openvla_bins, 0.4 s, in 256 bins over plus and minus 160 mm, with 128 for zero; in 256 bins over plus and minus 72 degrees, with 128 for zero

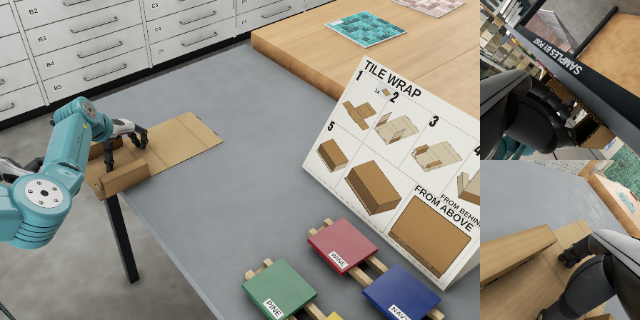R -288 -13 1138, 1 72 69, 57 -57 59, 91, tips 13 -8 124, 21 99 126, 4 97 124. L -425 2 1098, 71 -48 52, -70 -59 41, 14, tips 14 -33 124, 22 -61 125, 4 -61 125. Base. Camera 775, 0 -74 -68

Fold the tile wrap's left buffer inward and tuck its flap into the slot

128 125 125 128 128 128 246 128 128 128 128 129 128 128 128 128 129 126 129 125 129 126 47 128 131 128 128 126 128 128 126 128 128 128 128
